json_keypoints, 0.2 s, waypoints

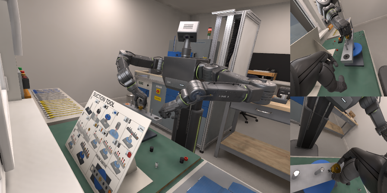R 442 6 976, 0 -1 -100, -75 66 0, 13, tips 11 21 104, 13 57 106, 5 36 55, -8 34 50, -17 33 45. L 440 211 982, -21 -16 -96, -57 82 -1, 17, tips 14 -19 90, 14 -60 92, 5 -37 62, -8 -34 55, -18 -33 50. Base. Camera 992 625 1273, -66 -70 -27, -74 66 8
{"right": {"points": [441.9, 6.7, 1096.4, 454.1, -5.0, 976.5, 429.5, 16.7, 976.3], "thumb": [11.4, 21.2, 104.4], "index": [12.5, 56.6, 105.6], "middle": [5.5, 36.4, 54.9], "ring": [-7.9, 33.9, 50.1], "little": [-17.4, 32.7, 45.4]}, "left": {"points": [465.9, 230.1, 1097.6, 429.8, 226.4, 981.8, 450.9, 196.3, 982.0], "thumb": [14.1, -19.0, 90.5], "index": [13.9, -60.1, 91.6], "middle": [5.4, -36.6, 61.9], "ring": [-8.3, -33.9, 55.1], "little": [-17.6, -33.0, 50.0]}, "base": [0.0, 0.0, 0.000]}

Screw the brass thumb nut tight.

{"right": {"points": [442.2, 6.1, 1096.5, 445.1, -3.6, 976.5, 439.2, 15.5, 976.5], "thumb": [13.9, 29.7, 102.4], "index": [14.6, 46.0, 103.1], "middle": [5.5, 36.8, 54.4], "ring": [-8.0, 34.4, 49.0], "little": [-17.4, 33.7, 44.5]}, "left": {"points": [465.9, 229.7, 1097.6, 429.6, 226.4, 981.7, 451.0, 195.9, 981.9], "thumb": [13.3, -18.5, 90.5], "middle": [5.4, -36.7, 61.5], "ring": [-8.4, -33.8, 55.0], "little": [-17.8, -33.0, 49.7]}}
